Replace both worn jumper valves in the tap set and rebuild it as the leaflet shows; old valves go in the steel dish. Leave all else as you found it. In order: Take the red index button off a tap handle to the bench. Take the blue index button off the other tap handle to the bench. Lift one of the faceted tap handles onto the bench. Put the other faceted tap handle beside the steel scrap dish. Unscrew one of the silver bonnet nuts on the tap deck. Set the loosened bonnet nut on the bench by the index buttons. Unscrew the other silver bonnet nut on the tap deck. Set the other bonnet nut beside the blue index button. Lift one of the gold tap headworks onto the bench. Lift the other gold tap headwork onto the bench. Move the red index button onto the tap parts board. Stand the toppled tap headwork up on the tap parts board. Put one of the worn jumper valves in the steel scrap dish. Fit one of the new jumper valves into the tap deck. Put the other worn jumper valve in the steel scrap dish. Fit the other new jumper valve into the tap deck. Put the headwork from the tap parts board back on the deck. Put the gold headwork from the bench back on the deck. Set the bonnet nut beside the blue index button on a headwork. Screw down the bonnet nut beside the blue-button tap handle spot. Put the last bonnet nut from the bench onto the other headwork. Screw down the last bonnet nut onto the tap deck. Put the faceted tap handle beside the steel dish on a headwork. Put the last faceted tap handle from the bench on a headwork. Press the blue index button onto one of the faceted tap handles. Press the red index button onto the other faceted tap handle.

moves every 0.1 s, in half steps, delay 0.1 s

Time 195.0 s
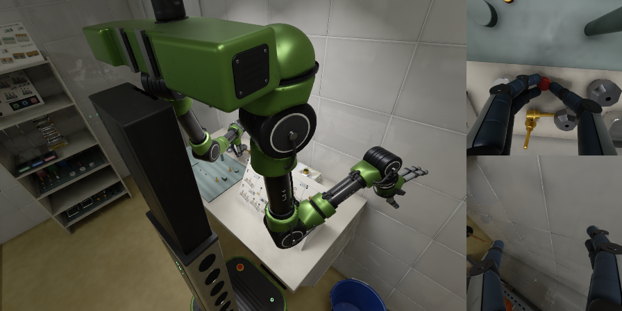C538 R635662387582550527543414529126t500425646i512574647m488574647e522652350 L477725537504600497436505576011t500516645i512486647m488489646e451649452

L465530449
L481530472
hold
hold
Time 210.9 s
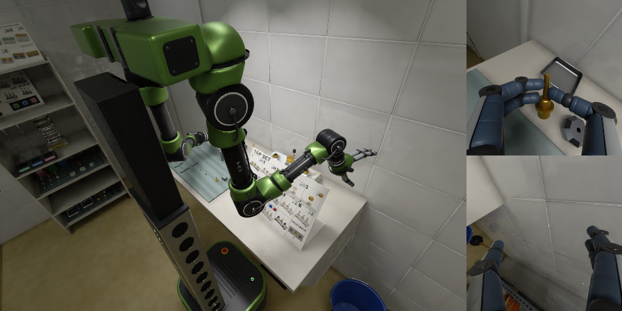C538 R608663417582550527543414529126t500425646i512574647m488574647e495652380 L444713579528549583596485477006t500513629i512492630m488487630e412652460

L428494443569486515500
L423504437565482519500
L429522440553480519500
L441534449536480518500
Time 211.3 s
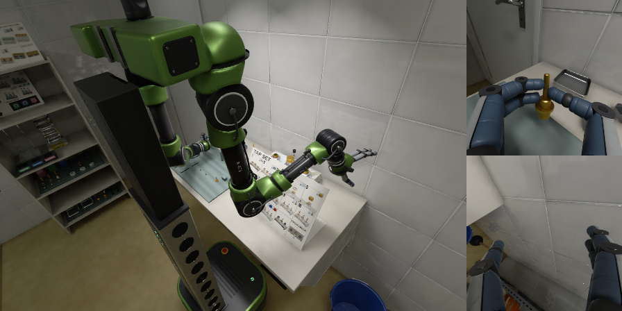C538 R608663417582550527543414529126t500425646i512574647m488574647e495652380 L433712571520518596598500480006t500513629i512492630m488487630e412652452

L462530467521486511500
hold
L489506493504496502500
hold
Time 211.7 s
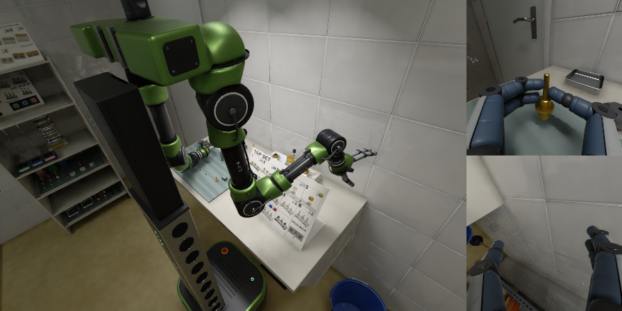C538 R608663417582550527543414529126t500425646i512574647m488574647e495652380 L427716566512508599599508488006t500513629i512492630m488487630e413652451

hold
hold
L499516498
L499532498
L500536500
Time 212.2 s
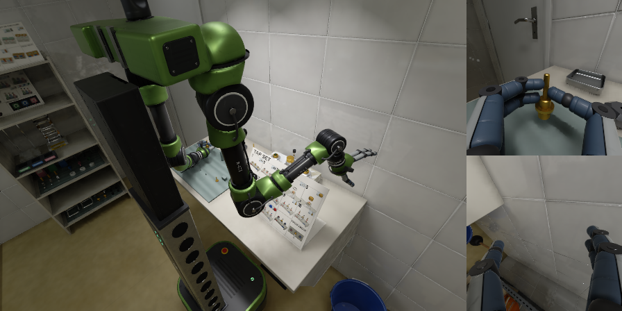C538 R608663417582550527543414529126t500425646i512574647m488574647e495652380 L427717566511507599599508488006t500513629i512492630m488488630e413652451

L500530500
L500522500
L499516498
hold
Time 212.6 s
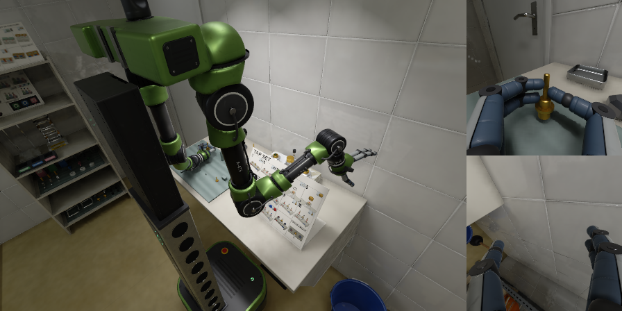C538 R608663417582550527543414529126t500425646i512574647m488574647e495652380 L427722566511507599599508488006t500513629i512492630m488488630e412653456

hold
hold
hold
L499500498i500501500m500503499
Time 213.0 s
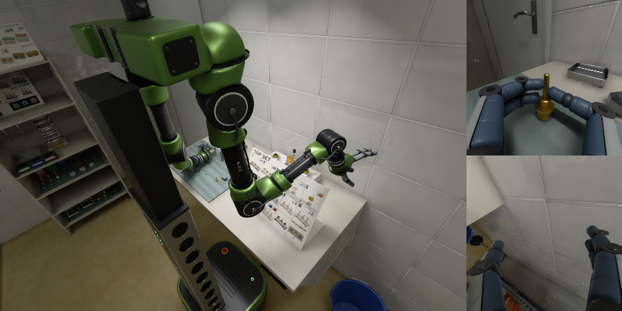C538 R608663417582550527543414529126t500425646i512574647m488574647e495652380 L427723566511507599599508488006t500513629i512492630m488488630e412653457

Lt500499499m500501500
Lt500501500i500499500m500499500
Lt500502500i500498500m500498500
Lt500503500i500496500m500496500
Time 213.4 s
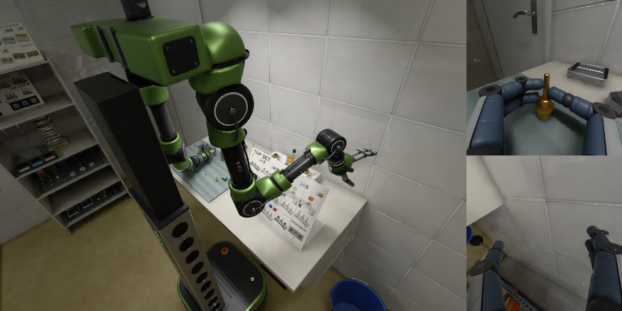C538 R608663417582550527543414529126t500425646i512574647m488574647e495652380 L427723566511507599599508488008t500514629i512491631m488487631e412653457

Lt500504500i500495500m500495500
Lt500512500i500485500m500488500
Lt500514500i500484500m500487500
Li500486500
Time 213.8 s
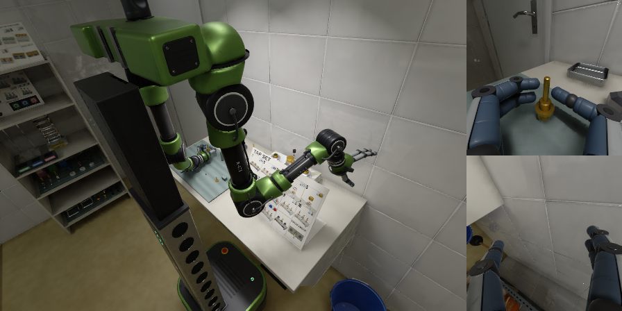C538 R608663417582550527543414529126t500425646i512574647m488574647e495652380 L427723566511507599599508488023t500521629i512482631m488479631e412653457

Lt500506500
hold
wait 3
L499496498
L498488497
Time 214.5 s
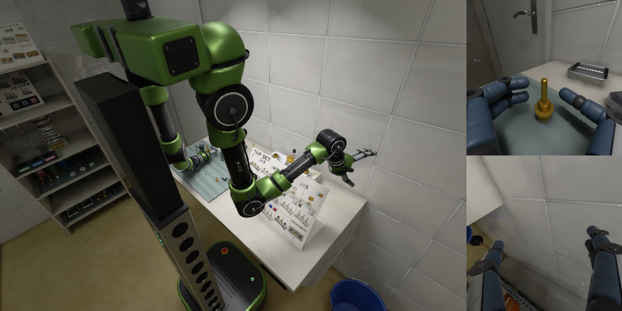C538 R608663417582550527543414529126t500425646i512574647m488574647e495652380 L427723566511507599599508488041t500530629i512471631m488471631e412653457

L499474494
L496452486
L497430479
L495408468
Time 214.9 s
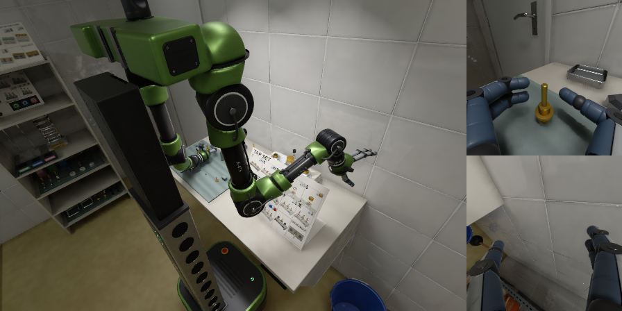C538 R608663417582550527543414529126t500425646i512574647m488574647e495652380 L427720566511508599599508488041t500530629i512471631m488471631e413652453

L498394466503502501500
L510394473509506507500
L527402486515512514500
L557410501525526527500
